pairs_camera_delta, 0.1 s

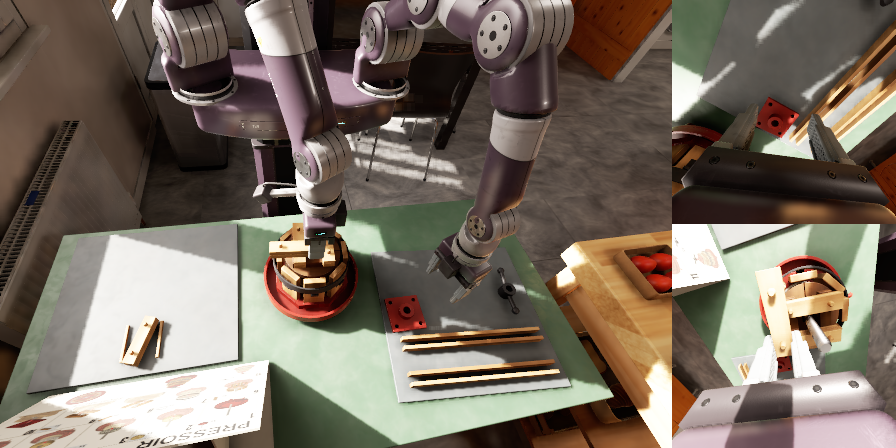R -38 41 617, -9 60 79, -11 -80 60, 24. L 242 129 721, -9 60 80, 50 72 -49, 70. Base. Camera 760, 9 -60 -80

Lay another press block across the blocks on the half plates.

R: position x=+28 y=-13 z=+10 rotation rx=+0.5 ry=+0.0 rz=-0.4 grip=-23 | L: position x=+0 y=+0 z=+0 | base forward=+0 left=+0 turn_left=+0.0
